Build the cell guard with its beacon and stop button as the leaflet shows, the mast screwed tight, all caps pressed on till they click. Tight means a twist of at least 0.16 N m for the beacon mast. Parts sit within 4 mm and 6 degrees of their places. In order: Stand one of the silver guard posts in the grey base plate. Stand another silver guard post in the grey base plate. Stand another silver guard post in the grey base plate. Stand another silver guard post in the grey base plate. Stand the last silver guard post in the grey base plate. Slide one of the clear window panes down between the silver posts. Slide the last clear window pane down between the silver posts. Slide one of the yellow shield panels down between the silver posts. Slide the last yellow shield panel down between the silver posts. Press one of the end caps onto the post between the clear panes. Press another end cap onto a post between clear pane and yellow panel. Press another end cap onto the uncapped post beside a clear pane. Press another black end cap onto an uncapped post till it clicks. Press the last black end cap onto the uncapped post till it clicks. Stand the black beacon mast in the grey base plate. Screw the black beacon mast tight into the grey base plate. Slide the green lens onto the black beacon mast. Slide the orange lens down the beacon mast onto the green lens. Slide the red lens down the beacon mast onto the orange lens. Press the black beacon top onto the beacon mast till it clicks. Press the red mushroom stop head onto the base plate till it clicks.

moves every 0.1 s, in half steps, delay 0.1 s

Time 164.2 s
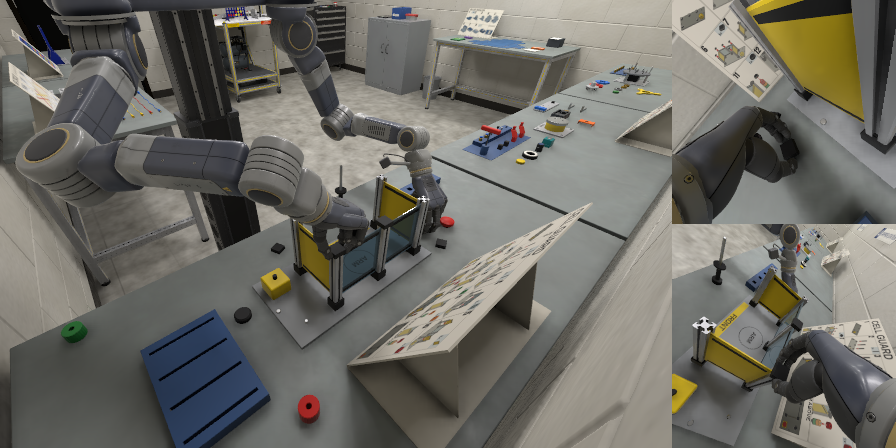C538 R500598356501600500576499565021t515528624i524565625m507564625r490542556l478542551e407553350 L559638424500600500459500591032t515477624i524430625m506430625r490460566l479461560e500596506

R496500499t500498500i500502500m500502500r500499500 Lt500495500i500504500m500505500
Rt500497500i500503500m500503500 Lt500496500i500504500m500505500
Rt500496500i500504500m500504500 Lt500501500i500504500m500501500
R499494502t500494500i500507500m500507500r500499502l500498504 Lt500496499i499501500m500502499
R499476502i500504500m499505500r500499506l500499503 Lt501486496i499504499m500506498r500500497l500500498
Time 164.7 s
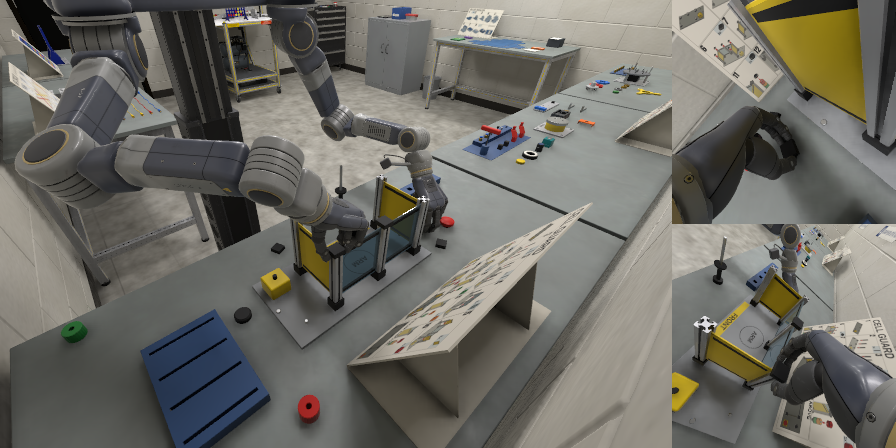C538 R499598356500600500576500565031t515524625i524570625m507569625r490541556l478542551e406553350 L559638424500600500459500591025t515474625i524435625m506434626r490460566l479461560e500596506

R497454505m499503500r500499505l501498506 L498496500t502477493i499507497m500509496l501500497
R489434513500496500500l500499503e495464489 L498482500t502477493i499510497m499511496r500500497
R474424527500492500500i500500501r500501504l500500503 L498464500t502478493i499511497m499512495r500500497l501499497
R451436553500490500500l500500502 L496446499500496500500r500500497
R432462576500488500500r500500502 L495430495500492500500r500500497l500500498
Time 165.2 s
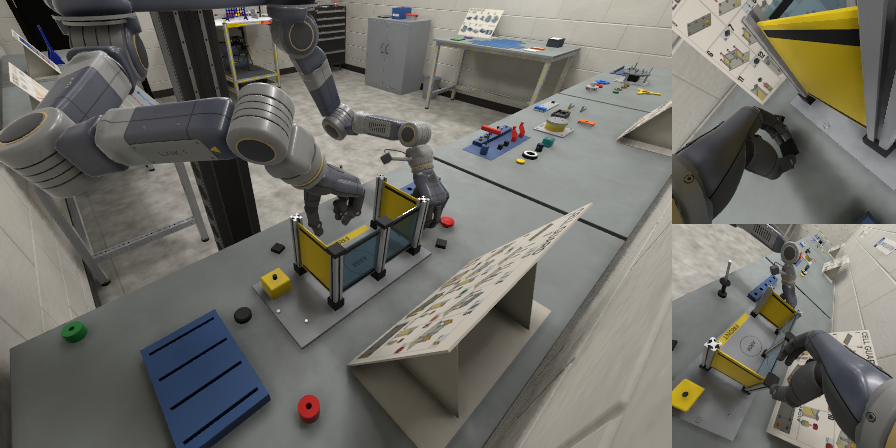C538 R496583360500600500573500568038t515520625i524573625m506573625r490541563l478540557e405546348 L559633424500600500459500591021t515471624i524434625m506435625r490460562l479460556e501595507

R422494588500484500500r500500502e444516497 L493410487502490500500r500500497l500500498e541478498
R421524589500482500500l500500501e445526503 L491394480502486500500e556470493
R424548586500484502500r500500501e449540510 L486388468500482500500r500499497l500499498e566464482
R429564581502484501500e452548516 L484388459500482500500
R437576573502482501500l501499501e456552521 L480396449500482500500
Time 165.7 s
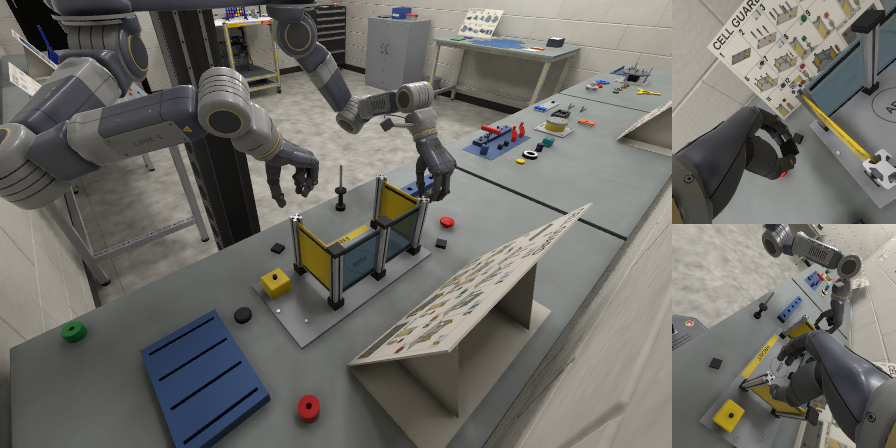C538 R475587384500600499562501578039t515520625i524573626m506573625r490541566l478540559e390552348 L557606418500600500447500585021t515471624i524435625m506435625r490459558l479460553e512589505

R444586565500482500500e461552526 L476406442500484500500r500499499l500499498
R451594555500484500500e466552529 L475426438500486500500
R461596542502486500500e472548529 L475450440500490500500
R473588531502488500500 L478488450500492500500m500511496r499499499
R480580521500492500500 L483518465
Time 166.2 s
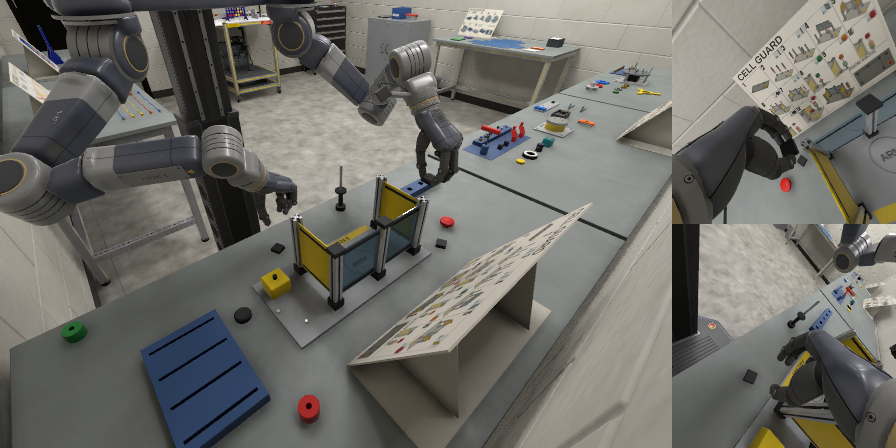C538 R462612399500600500550500587039t515520625i524573626m506573625r490541566l479539560e379566355 L551586402500600500437500577021t515471624i524435625m506435625r490458557l478458551e529576490

R489568513500494500500 L491526481
R494556508500494500500 L497520495
R495540505 L499514502
R497526503 L499508502
R498514500
